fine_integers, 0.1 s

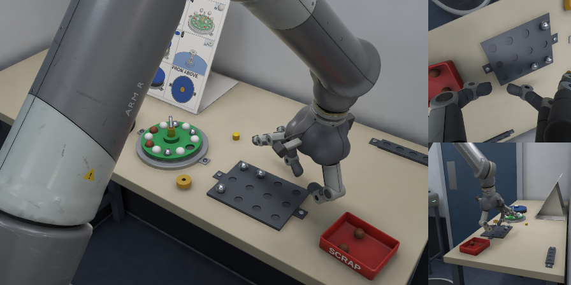R 635 -39 59, 7 16 -99, 42 89 17, 27, tips 0 -27 158, 30 124 158, 0 24 160, -30 124 157. Camera -36 -309 701, 64 46 -61, 58 -81 0
63509,-3872,5897,6682,30206,2619,2737,0,-2668,15802,3034,12371,15796,0,2399,16044,-3034,12412,15727

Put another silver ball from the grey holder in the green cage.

64382,1332,6000,8683,29575,2568,2758,0,-2702,15802,3034,12428,15757,0,2439,16034,-3034,12379,15786
